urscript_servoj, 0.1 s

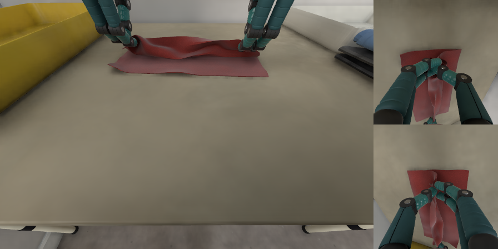R joints 91 57 -62 128 64 -96 -87, 453 -116 41, 30 -2 -95, -95 8 -30, 0, tips 0 -5 146, 12 6 147, -12 7 147. L joints 88 58 -59 126 63 -93 -101, 473 118 40, 31 -3 -95, 95 -8 31, 0, tips 0 -1 141, 12 3 142, -12 -5 145. Torso joints 382. Base. Head 0 49. Camera 173 0 122, 66 0 -75, 0 -100 0
servoj([1.5876, 0.9875, -1.0825, 2.2386, 1.1221, -1.6802, -1.5128]) # right
rq_move(255) # right
set_thumb([0.000, -0.005, 0.146]) # right
set_index([0.012, 0.006, 0.147]) # right
set_middle([-0.012, 0.007, 0.147]) # right
servoj([1.5404, 1.0089, -1.0286, 2.1917, 1.1063, -1.6215, -1.7643]) # left
rq_move(255) # left
set_thumb([0.000, -0.001, 0.141]) # left
set_index([0.012, 0.003, 0.142]) # left
set_middle([-0.012, -0.005, 0.145]) # left
set_torso([0.382])
set_base([0.000, 0.000, 0.0000])
set_head([0.0016, 0.8505])

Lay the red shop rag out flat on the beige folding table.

servoj([1.5878, 0.9868, -1.0823, 2.2370, 1.1241, -1.6806, -1.5139]) # right
set_thumb([0.000, 0.012, 0.137]) # right
set_index([0.012, -0.006, 0.141]) # right
set_middle([-0.012, -0.007, 0.141]) # right
servoj([1.5411, 1.0081, -1.0282, 2.1892, 1.1095, -1.6227, -1.7653]) # left
set_thumb([0.000, -0.011, 0.135]) # left
set_index([0.012, 0.009, 0.139]) # left
set_middle([-0.012, 0.009, 0.138]) # left
